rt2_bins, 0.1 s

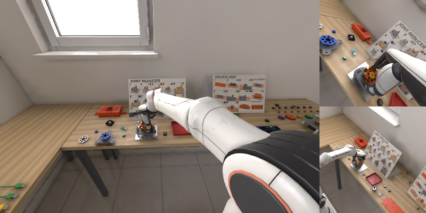R 582 211 76, 2 0 -100, 93 35 2, 32, tips 21 30 176, 22 104 178, 9 64 89, -15 61 79, -31 60 72. Base. Camera 29 153 586, 83 -4 -56, -5 -100 0

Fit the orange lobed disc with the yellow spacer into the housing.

0 128 128 128 128 128 128 223 128 128 128 128 128 128 128 128 128 128 128 128 128 128 128 128 128 128
